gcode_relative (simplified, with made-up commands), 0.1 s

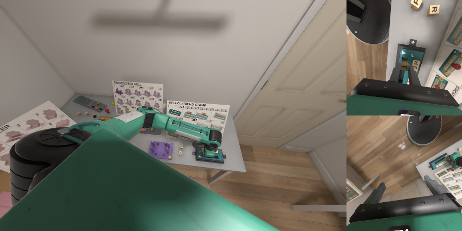R 407 -412 494, 0 0 -100, 0 100 0, 110. L 461 -17 77, 0 0 -100, 93 37 0, 23. Base. Head 29 52. Camera 121 34 822, 54 30 -78, 48 -88 0

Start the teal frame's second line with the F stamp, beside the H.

T2 G91 G1 X0.1 Y-0.5 Z-1.2 A0.0 B0.0 C0.0 S0.0
